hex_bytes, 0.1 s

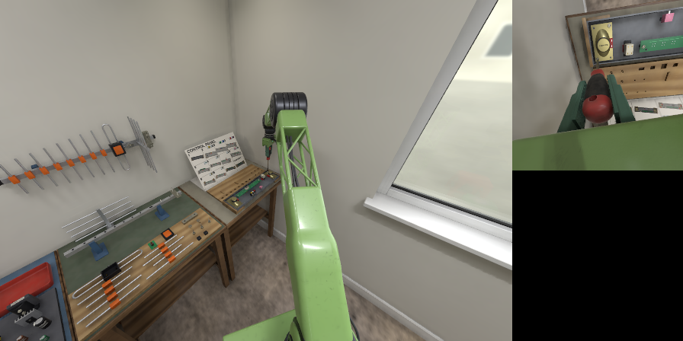R 89 598 1076, 0 100 -1, -54 0 -84, 32. Base. Camera 760, 0 56 83, 100 0 0

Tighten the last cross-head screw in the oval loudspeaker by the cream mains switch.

8008007FB801801780FEB800800800
